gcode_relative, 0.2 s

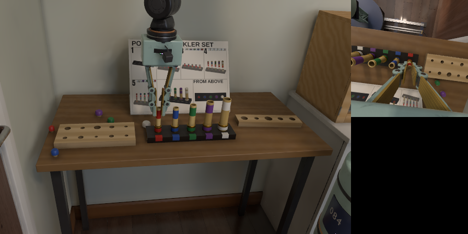R 648 -359 914, 0 0 -100, 100 0 0, 16. Base. Camera 766 509 1368, -18 -86 -48, -98 17 6

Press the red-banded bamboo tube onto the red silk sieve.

G91 G1 X-0.2 Y0.3 Z-3.4 A0.0 B0.0 C0.0 S0.0
